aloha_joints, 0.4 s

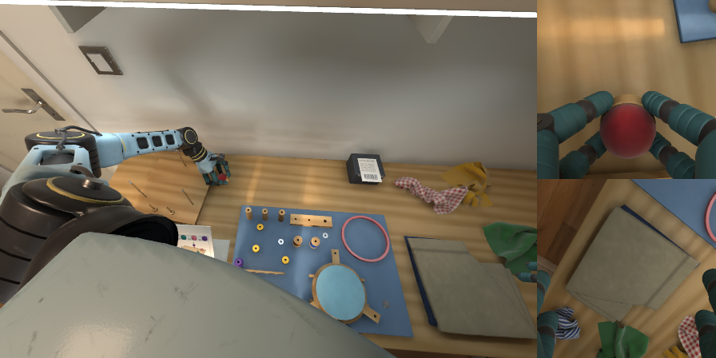R joints 85 94 -86 113 90 -88 -41, 378 -439 323, 0 0 -100, 50 87 0, 112, tips 19 -66 131, 19 66 131, -19 66 131, -19 -66 131. L joints 28 69 -62 73 110 -51 -1, 411 403 70, 11 -42 -90, -96 -27 1, 20, tips 19 19 130, 19 -18 130, -19 -20 131, -19 23 131. Torso joints 844. Base. Head 29 57. Camera 114 33 750, 47 26 -84, 48 -88 0
[0.492, 1.196, -1.087, 1.282, 1.924, -0.892, -0.012, 0.18, 0.019, 0.019, 0.130, 0.019, -0.018, 0.130, -0.019, -0.020, 0.131, -0.019, 0.023, 0.131, 1.478, 1.645, -1.509, 1.973, 1.567, -1.534, -0.722, 1.00, 0.019, -0.066, 0.131, 0.019, 0.066, 0.131, -0.019, 0.066, 0.131, -0.019, -0.066, 0.131, 0.844, 0.000, 0.000, 0.000, 0.500, 1.000]

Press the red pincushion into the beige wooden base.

[0.589, 1.265, -1.136, 1.376, 1.659, -0.944, 0.299, 0.05, 0.018, 0.015, 0.129, 0.019, -0.013, 0.129, -0.019, -0.013, 0.129, -0.019, 0.019, 0.130, 1.478, 1.645, -1.509, 1.973, 1.567, -1.534, -0.722, 1.00, 0.019, -0.066, 0.131, 0.019, 0.066, 0.131, -0.019, 0.066, 0.131, -0.019, -0.066, 0.131, 0.844, 0.000, 0.000, 0.000, 0.499, 0.998]
